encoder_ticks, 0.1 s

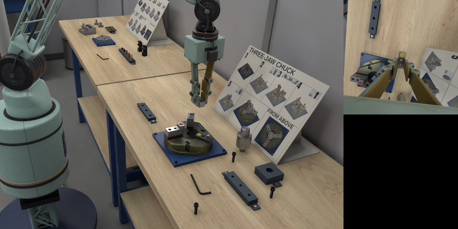R joints 28 26 111 1 43 54, 631 -312 113, 1 1 -100, 99 12 1, 24. Torso joints 28. Base. Camera 53 -1352 717, 35 79 -50, 92 -39 3
2364,2340,3311,2062,2542,2666,24,28,0,0,2048

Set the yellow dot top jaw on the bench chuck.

2408,2338,3290,2044,2563,2567,0,28,0,0,2048
